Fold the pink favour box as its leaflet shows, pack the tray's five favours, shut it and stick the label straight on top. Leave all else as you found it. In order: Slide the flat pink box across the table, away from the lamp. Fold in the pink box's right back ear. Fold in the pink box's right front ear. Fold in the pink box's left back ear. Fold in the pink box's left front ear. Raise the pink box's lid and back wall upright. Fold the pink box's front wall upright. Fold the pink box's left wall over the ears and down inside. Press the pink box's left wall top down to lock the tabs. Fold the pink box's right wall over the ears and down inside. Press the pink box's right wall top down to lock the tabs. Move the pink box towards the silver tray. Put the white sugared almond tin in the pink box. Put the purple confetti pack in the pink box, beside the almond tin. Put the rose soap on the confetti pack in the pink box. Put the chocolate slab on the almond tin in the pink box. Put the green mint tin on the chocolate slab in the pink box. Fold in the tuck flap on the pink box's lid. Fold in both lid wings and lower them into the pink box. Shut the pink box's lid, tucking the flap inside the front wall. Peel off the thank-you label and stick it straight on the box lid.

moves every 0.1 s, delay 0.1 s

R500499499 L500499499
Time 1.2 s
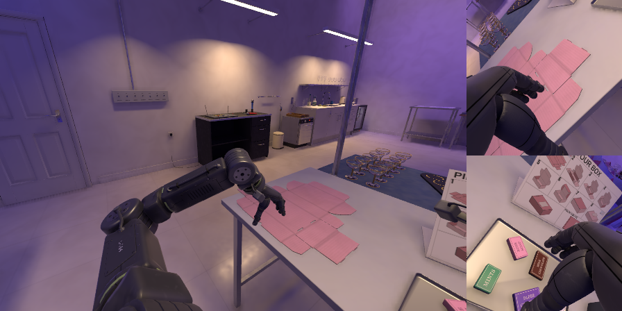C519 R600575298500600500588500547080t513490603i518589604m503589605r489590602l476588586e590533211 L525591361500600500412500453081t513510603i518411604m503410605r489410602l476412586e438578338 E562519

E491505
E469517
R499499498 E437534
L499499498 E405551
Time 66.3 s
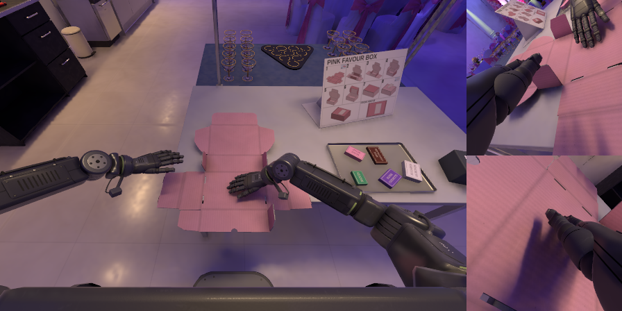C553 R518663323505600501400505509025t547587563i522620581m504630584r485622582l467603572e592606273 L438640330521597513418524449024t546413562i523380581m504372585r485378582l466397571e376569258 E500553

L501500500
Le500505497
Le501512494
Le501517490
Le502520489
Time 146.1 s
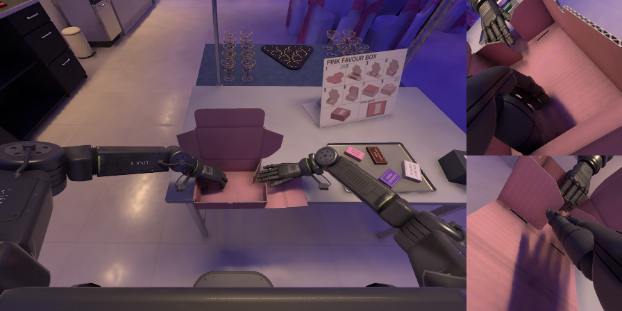C553 R545661332476597500403476503024t547587563i522620581m504627588r486619585l467603572e601602268 L481658328501600499400500490044t513489605i518432606m503432605r490432602l477431592e404576294 E500553

R538495495500502501500m500499500
R536494480501509502500m500499500 Li500501500
R531494462501517503500m500499500
R525494447501524504500m500504495e546471433
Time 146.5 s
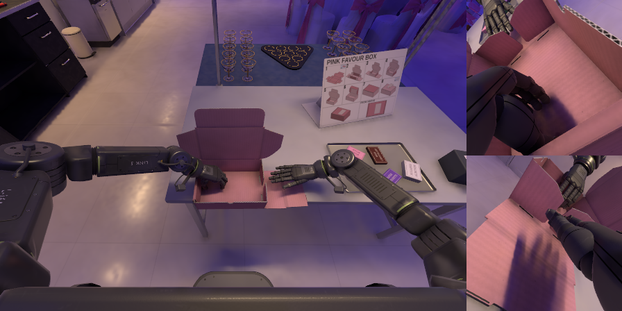C553 R556659327474597503404474511022t547587563i522620581m504624592r486619585l467603572e609599259 L481658327501600499400500490044t513489605i518432605m503432605r490432602l477431592e404576293 E500553

R522494439501528506500m500505494e544460429
R520495435502530507500
R519496438501530507500
R513498455500522504500e518462461
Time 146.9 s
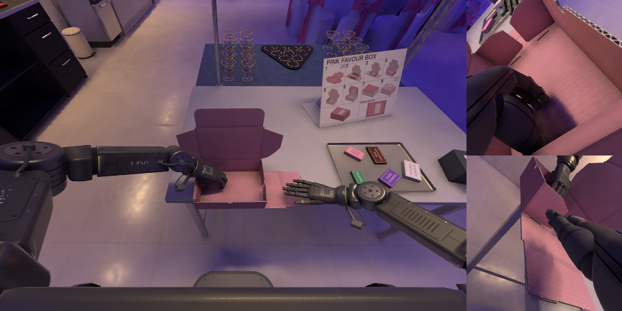C553 R563657307470594515415467540023t547587563i522620581m504626589r486619585l467603572e622585236 L481658328500600499400500490044t512489605i518432605m503432605r490432602l477431592e404576294 E500553

Lt499493499
hold
Lm500497501
Lm500497502
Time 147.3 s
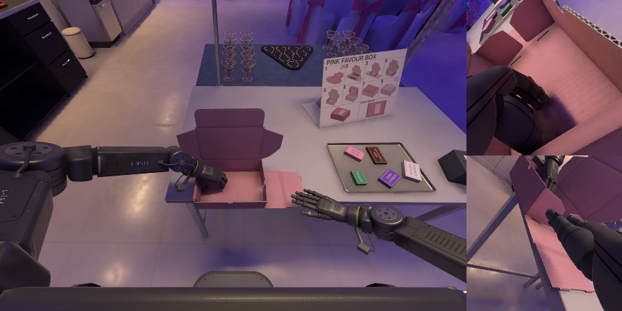C553 R565657301471594518420466549023t547587563i522620581m504626589r486619585l467603572e624580231 L481658328501600500400501490044t512489604i518432605m503432605r490432602l477431592e404576294 E500553

R500500500
R500506489501505501500 Lt499494500m500497502
R501518470502515503500
R502529451503525504500e471530417
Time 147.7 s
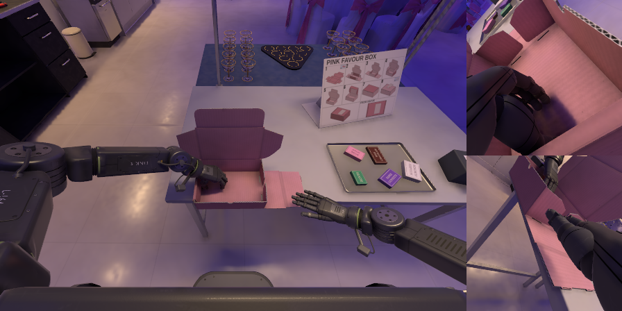C553 R565658299470594519421465551023t547587563i522620581m504626589r486619585l467603572e624580230 L481658328501600499400501490043t512488604i518433605m503433605r490432602l477431592e404576293 E500553

R505534439504531504500e447538391 Lm500496502
R510538443504532502500 Lt499495500
R513544461503527501500
R510544486502519501500
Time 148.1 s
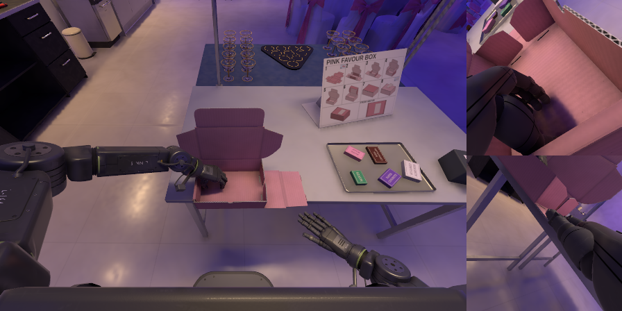C553 R567668283474591532443458571023t547587563i522620581m504626589r486619585l467603572e611591202 L481658328501600500400501490043t512488604i518432605m503432605r490432602l477431592e404576294 E500553

R504534511502511501500 Li499501499
R500520528 Lt500496500
R497509538
R498497539499499499500e521505534 Li501499500
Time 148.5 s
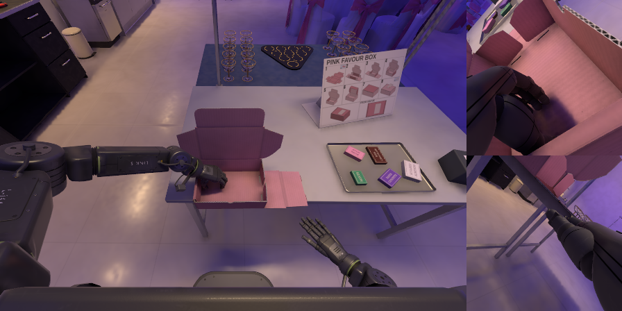C553 R569679287477590538454456577023t547587563i522620581m504626589r486619585l467603572e597604197 L481658328501600500400501490043t512488604i517433605m503432605r490432602l477431592e404576294 E500553

R501483532499495499500e534489534 Li501499501
R505471525498489499500e544474535 Lt500497500
R507464523498483498500
R506461525498479498500
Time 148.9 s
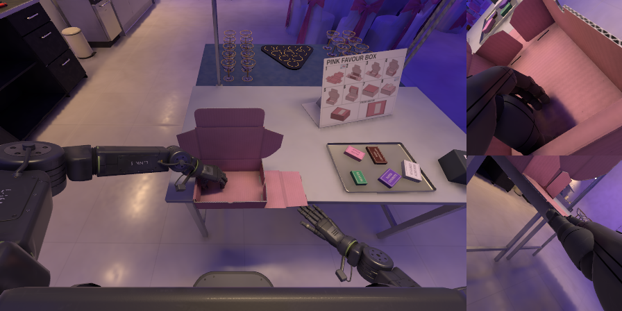C553 R569673296475591535448458574023t547587563i522620581m504626589r486619585l467603572e605601206 L481658328501600500400501490043t512488604i518432605m503432605r490432602l477431592e404576294 E500553

R504461530498475498500m500503496
R501462533498474498500
R497464534497473498500 Lt500497500m500496501
R494465533498473498500
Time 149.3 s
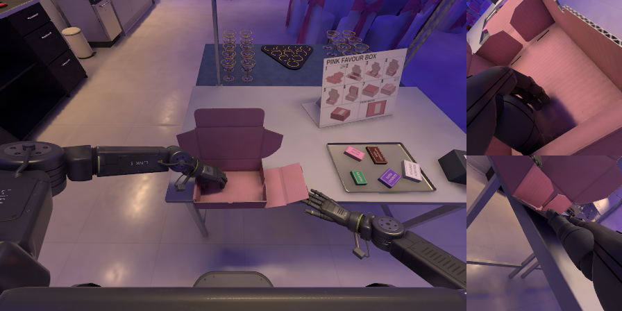C553 R570661305469592525428460557023t547587563i522619583m504626589r486619585l467603572e618590222 L481658328501600500400501490043t513488604i518433605m503433605r490432602l477431592e404576294 E500553

R491466532498473498500i500502498m500499500
R486468530498472497500m500503497
R479470528498470497500i500503497
R473472523498471496500m500504495e488511546 Lt500498501
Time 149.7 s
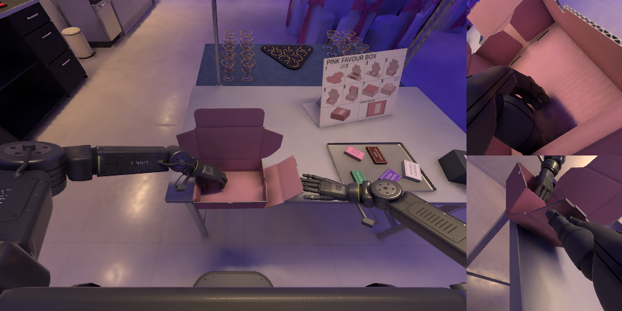C553 R565649316466593511411464529024t547587563i522620582m504627589r486619585l467603572e620589242 L481658328501600500400500490043t513488604i518433605m504433605r490432602l477431592e404576294 E500553

R469474516499477496500
R468478510499485497500m500502497 Lm500495502
R468484507500492498500m500503496 Lt499498500
R469488506500495498500m500504495 Li499499500
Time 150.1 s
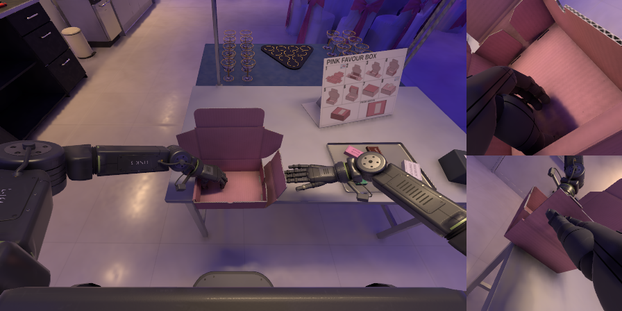C553 R555642320468595503406468509024t547587563i522622580m503625590r486619585l467603572e616591252 L481657328500600499400500490043t513488605i518433605m504433605r490432602l477431592e404576294 E500553

R470492506500496499500m500504494
R475494505500497499500m500504493 Lt499499500
R484497503m500504493
Rm500504493
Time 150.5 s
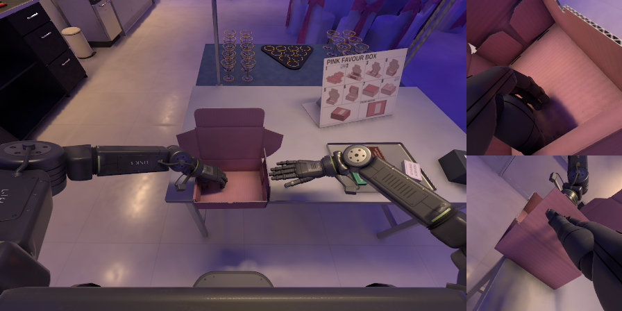C553 R548639321469595501405469506025t547587563i522622580m504627588r486620585l467603572e614593256 L481657328500600499400500490043t513488605i517432605m504433605r490432602l477431592e404576294 E500553

Rm500504493 Lt499499500
R499500501m500503493
Rm500503493 Li500499500
Lt499500500
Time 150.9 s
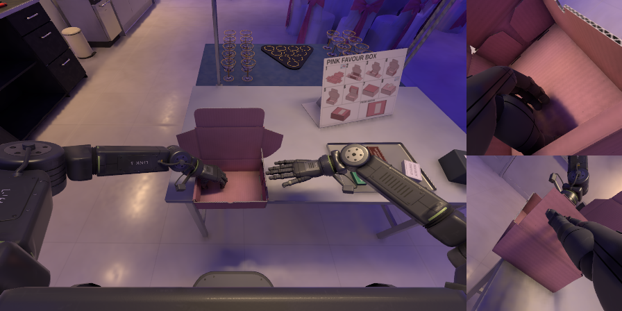C553 R547639321469595501405469506026t547587563i522622580m504630583r486620585l467603572e613594257 L481657328500600500400500490043t513488605i517432605m504433605r490432602l477431592e404576294 E500553

Ri500499501m500498504
Rt510492504i499495506m500497506
Rt519470519i498488512m500489512r500497503l501499501 Lm499494502
Rt510445533i496475520m500479515r502489509l503495506 Lt499500500
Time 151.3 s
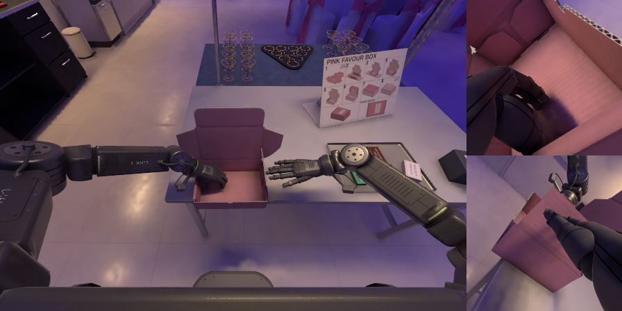C553 R547639322469595502405469506030t556579568i521617586m504626588r486619586l467603572e613594257 L481658328501600500400500490043t513488604i517432605m504433605r490432602l477431592e404576294 E500553

Rt480427538i496474518m500470516r503477515l507490511
Rt454430525m500472511r503479512l508488511 Li501499500
Rt458457510i499490505l506492507
Rt475475499m499488502r501494502
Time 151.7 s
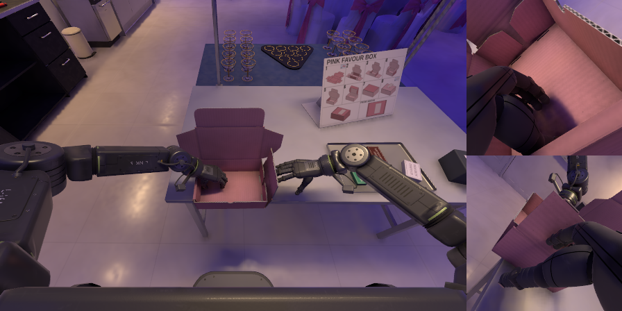C553 R547639322469595502405469506079t526500606i518591603m504593605r489595602l475591583e613594257 L481658328501600500400501490044t513489604i518432605m503433605r490432602l477431592e404576294 E500553

Rt490489497r500495501l501497502
Rt493494498m500495500
Rr500498500
Rm500501500 Lt499501500
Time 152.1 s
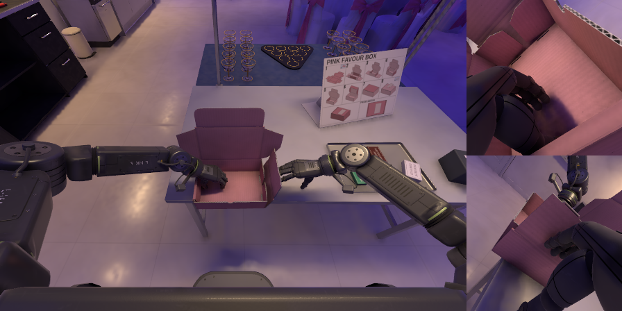C553 R547639322469595502405469506080t514489603i517588604m503585605r489590603l476586587e613594257 L481658328501600500400501490044t513489604i518432605m503433605r490432602l477431592e404576294 E500553

Rl500502499
Rm500503500
Rm500503500
Rm500504500 Lm499493501
Li499500500
Rm500503500 Lm499493502
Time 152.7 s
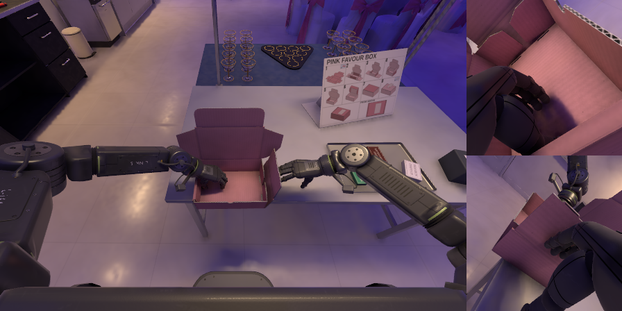C553 R547639322469595502405469506080t513489603i517588604m503587606r489590602l476588586e613594257 L481658328501600500400501490044t513489604i518432605m503433605r490432602l477431592e404576294 E500553

R498498500500500501500t500508502i500497501m500499500r500497500l500498501 Lt499501501
R492493501500499505500i500495501m500496500r500495500l500496502
R485486501501499509500t500507501i500495500m500496499l500497502
R481481502501499512500i500498500m500497499r500496500
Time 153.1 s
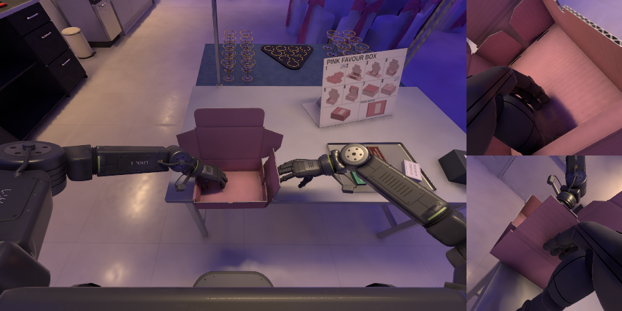C553 R545637322465594502406465505074t513496605i517582606m503584606r489586602l476585587e613594257 L481658328500600499400500490044t512489604i517432605m503433605r490432602l477431592e404576294 E500553

R478480502501499512500i500501499m500497500r500496500
R477486502500499510500m500498500l500497501 Lt500501500
R476494502i500503498 Lm500493502
R475502501i500503498l500498501 Lt500502500
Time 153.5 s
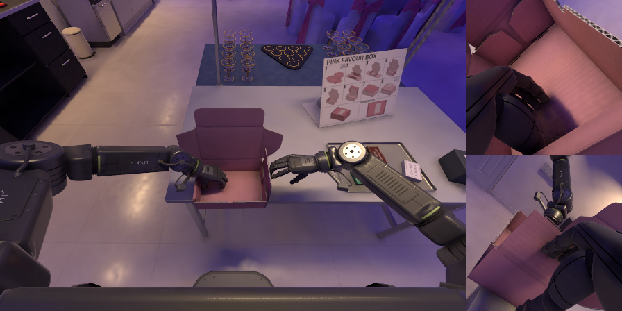C553 R537632322455589502411455504069t513498605i517578607m503581605r489582602l476582589e610597258 L481658328500600499400500490044t512489604i517432605m503433605r490432602l477431592e404576294 E500553

R476507501t500502500i501508498 Li500501500
R477511500500500501500t500507501i500506499m500498500 Li500501501
R479515499t500513501i500502500m500496500 Lm500492502
R481517499t500515501i500498500m500496500e490509504
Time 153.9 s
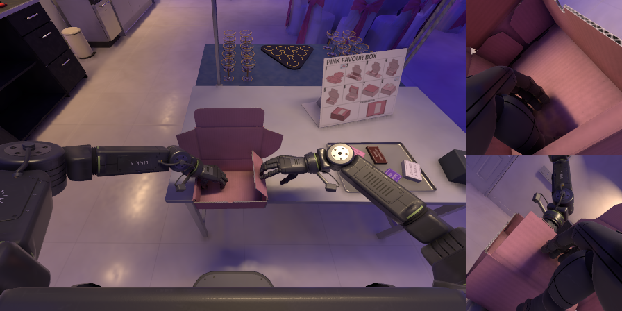C553 R530635322453588501412453504063t513504605i517580607m503579605r489582602l476582589e607601260 L481658328501600500400501490044t513489604i517433606m503433605r490432602l477431592e404576294 E500553

R484520499t500494499i500502498m500502500 Lt500501501
R486521499i501505497m500503500
R488522500500500498500i501507496m500504500
R490522501500500493500i501506496m500503500
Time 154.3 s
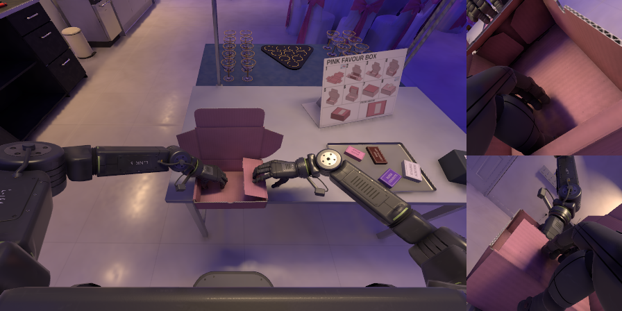C553 R525642322453588501412453504069t513500605i518582605m503580605r489582602l476582589e603604261 L481658328501600499400501490044t513489605i518433606m503432606r490432602l477431592e404576294 E500553

R492521501500500489500i500501498 L498510498i500500499
R495515501500500490500i500498501
Ri500497502 Lt500502500
R499504500m500498500
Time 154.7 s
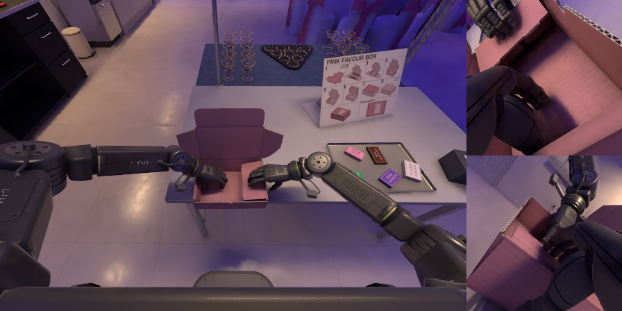C553 R524647322461592501408461504072t513498604i518583604m503583605r489582602l476582589e602604263 L481658328500600500400500490044t513488605i518433605m504431605r490432602l477431592e404576294 E500553

Ri500498501 Lm499494502
Rm500498500 Lt499503500
Ri500497500 Lm499494502
R499503501500500495500t500506500i500499500r500496500l500497501
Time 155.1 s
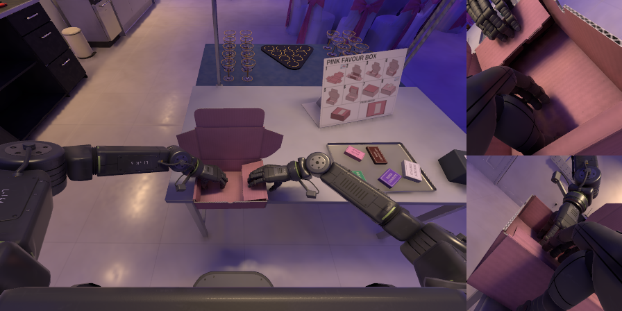C553 R524647322462593501407462504071t513498604i518582605m503582605r489582602l476582589e602604263 L481658328500600500400500490044t513489604i518433605m503432605r490432602l477431592e404576294 E500553

R498505501499500489500m500500501
R497508501499499483500t500506500r500496500l500498501
R497509502499499479500t500506500r500501500l500496502 Lt500503500
R498510502499499478500t500506500l501490502
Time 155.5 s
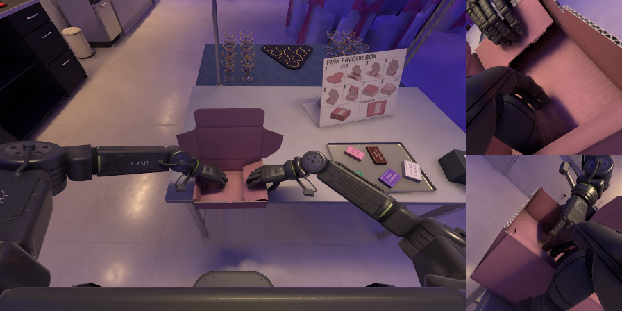C553 R524649323477597500403477503064t513505604i518582605m503583605r489579602l476579590e601603267 L481658328500600500400500490044t512489604i518433605m503432605r490432602l477431592e404576294 E500553

R498509503499500477500t500505500l501496501 Lm500494502
R498509503499500477500t500505500l500495500
R498509503499500477500t500504500m500500499l500502500 Lm500495502
R499509502500500480500t500504500l500501500
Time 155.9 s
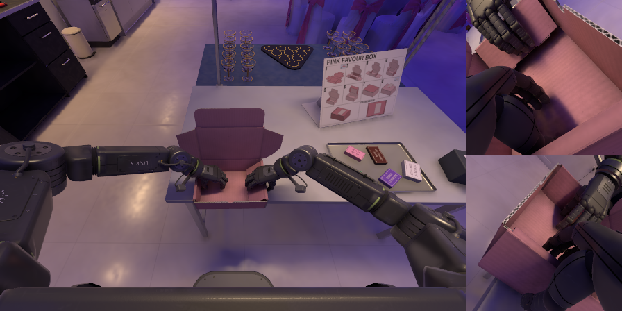C553 R524652323499600499400499503059t513510604i518582605m503583605r489581602l477572592e599601272 L481658328501600500400501490044t513489604i518433605m503432605r490432602l477431592e404576294 E500553

R499508502500500484500 Lm499495502
R501507501500500490500t500503500l500501500
R503505501m500500501
R504504501500499500500t499502500
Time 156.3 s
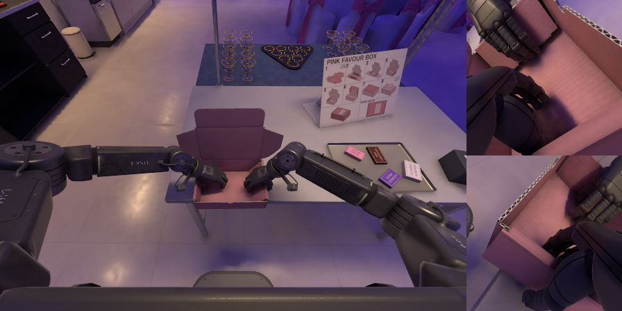C553 R524655323516599499401516503055t513514604i518582605m503583605r489582602l477574592e595601277 L481658328501600500400501490044t513489604i518433605m503432605r490432602l477431592e404576294 E500553

R505504501t500504500i500495501m500497501l500502499 Lt500503501
R504503501500500502500t501516497i499488501m500493500r500497500
Rt502527492i499482501m500490500r500495501
R501501500t502525491i499482500m500490499r500495501
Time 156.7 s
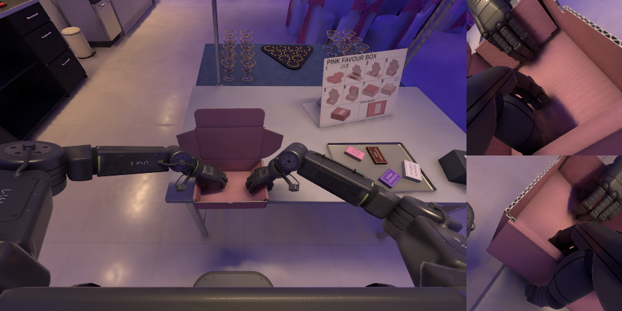C553 R526656324515599499401515502037t514527602i518576606m503578605r490579602l478574592e596601276 L481658328500600500400500490044t513489605i518433605m503432605r490432602l477431592e404576294 E500553

Rt501518493i500478498m500486499r500495500l499500500 Lm500496502
Rt501518493i500482497m500491499
Rt502520492i500483496m500491499r500497500
Rt502521491i500483496m500493499r500496500
